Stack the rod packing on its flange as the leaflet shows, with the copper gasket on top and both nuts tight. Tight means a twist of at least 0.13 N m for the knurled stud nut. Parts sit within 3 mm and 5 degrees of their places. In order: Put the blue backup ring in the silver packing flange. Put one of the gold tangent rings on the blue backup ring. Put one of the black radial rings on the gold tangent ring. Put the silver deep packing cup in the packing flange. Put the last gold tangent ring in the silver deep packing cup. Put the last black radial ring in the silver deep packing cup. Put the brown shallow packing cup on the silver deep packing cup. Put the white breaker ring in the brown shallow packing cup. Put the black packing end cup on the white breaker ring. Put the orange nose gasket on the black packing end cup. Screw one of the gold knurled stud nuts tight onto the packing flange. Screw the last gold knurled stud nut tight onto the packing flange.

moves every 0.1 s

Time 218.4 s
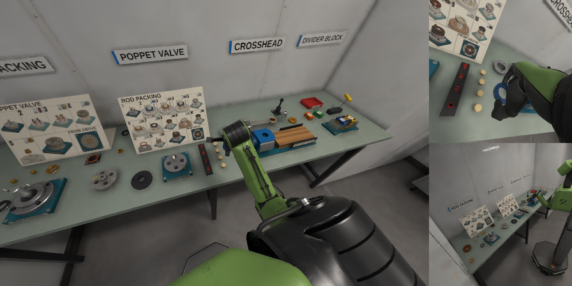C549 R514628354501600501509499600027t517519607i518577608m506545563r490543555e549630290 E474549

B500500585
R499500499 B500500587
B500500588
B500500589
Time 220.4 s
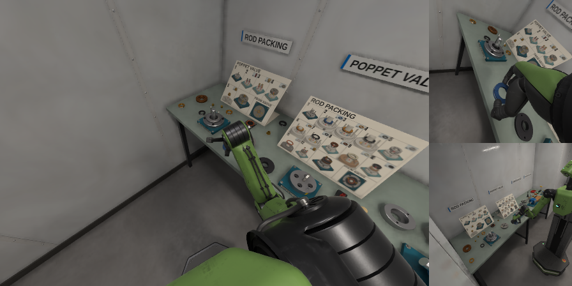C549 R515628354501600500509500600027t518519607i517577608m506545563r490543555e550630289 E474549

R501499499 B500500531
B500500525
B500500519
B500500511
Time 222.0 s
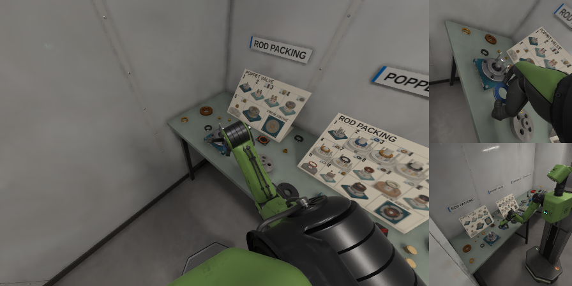C549 R515628354501600501509499600027t517519607i517577608m506545563r490543555e549630292 E474549

B570498470
B566498471
B560498474
B553499477
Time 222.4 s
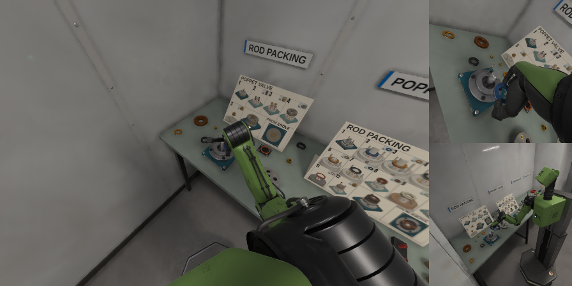C549 R515628354501600500509499600027t516519607i517577608m506545563r490543555e550630289 E474549

R501499498 B545499481
B535499485
B525499489
B514500495
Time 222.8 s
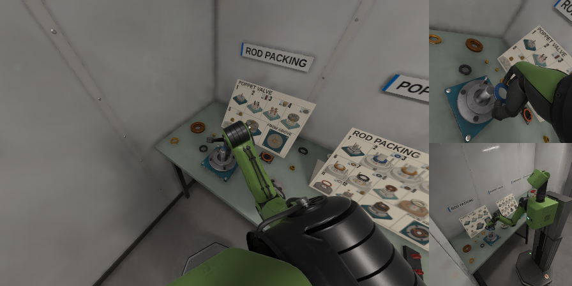C549 R515628354501600500509499600027t516519607i517577608m506545563r490543555e550630289 E474549

hold
hold
hold
hold
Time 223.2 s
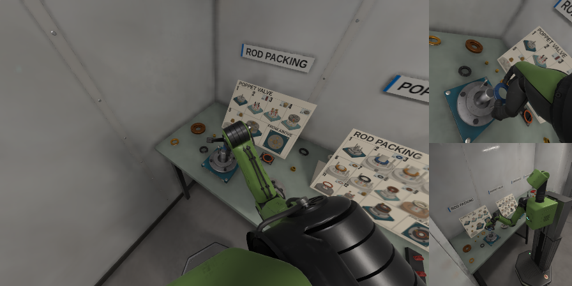C549 R515628354501600501509499600027t516519607i517577608m506545563r490543555e550630290 E474549

hold
hold
hold
hold
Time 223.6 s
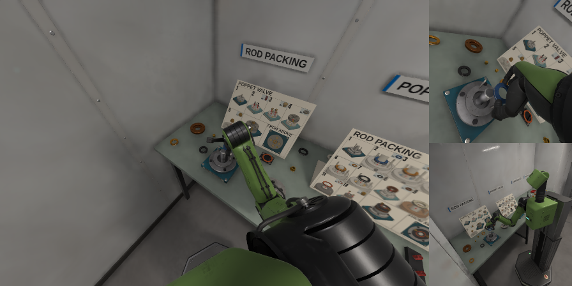C549 R515628354501600501509499600027t516519607i517577608m506545563r490543555e550630289 E474549

hold
hold
R491503502500495500500
R483506504500491500500
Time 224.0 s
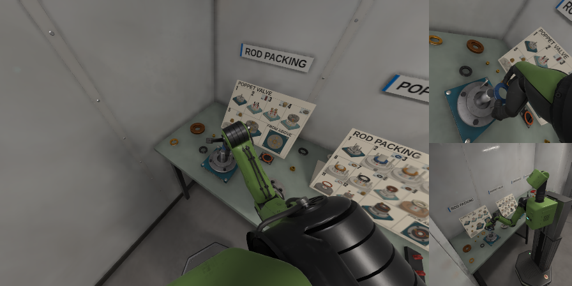C549 R514628354501600501507499600027t516519607i517577608m506545563r490543555e549630289 E474549

R481510504500490500500
R485512503500492500500
R492509500
hold
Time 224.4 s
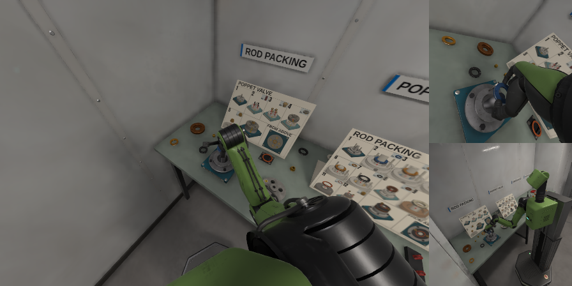C549 R508632355501600500496500600027t516519607i517577608m506545563r490543555e545632287 E474549

hold
hold
R499500500
hold
hold
R499500500
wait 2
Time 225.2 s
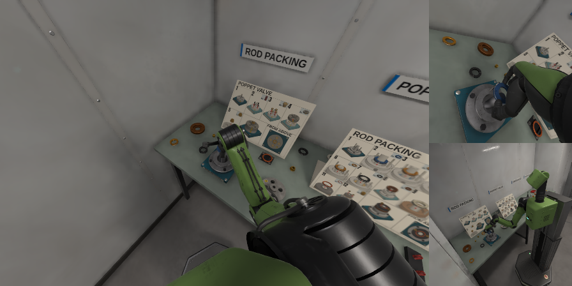C549 R508632355500600501496500600027t516519607i517577608m506545563r490543555e544632286 E474549

R500499500
hold
R500499499
R501500498
R501501496
R501501496
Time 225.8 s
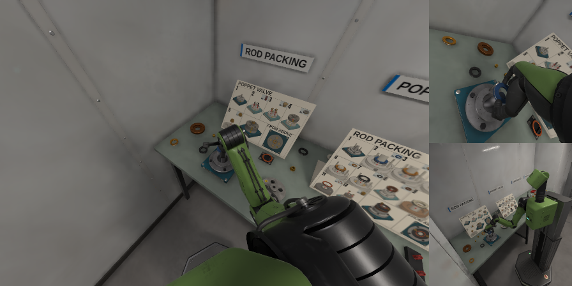C549 R508632355501600501496499600027t516519607i517577608m506545563r490543555e545632286 E474549

hold
R500500499500501500500
hold
hold
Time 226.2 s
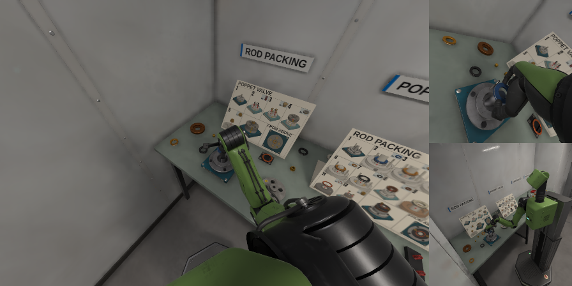C549 R508633354500600501497499600027t516519607i517577608m506545563r490543555e545632285 E474549

hold
R501501500
R501502500500501500500
R501503500
R500504499500500500500
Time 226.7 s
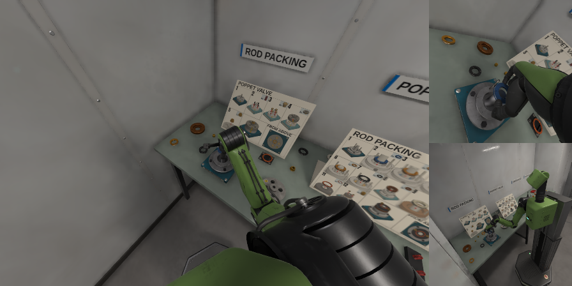C549 R508633354500600500497500600027t516519607i517577608m506545563r490543555e546632285 E474549

R500505499
R500506499
R500506500
R500506500500499500500
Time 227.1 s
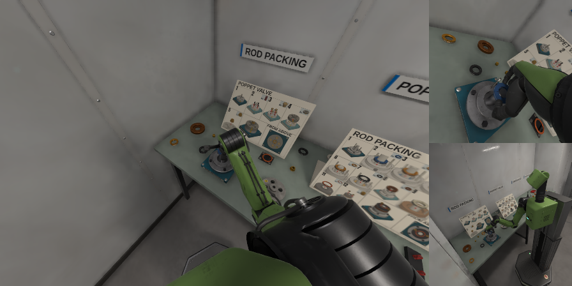C549 R508635354500600501497499600027t516519607i517577608m506545563r490543555e546633283 E474549

R500507500
R499506500
R499505500
R499504500
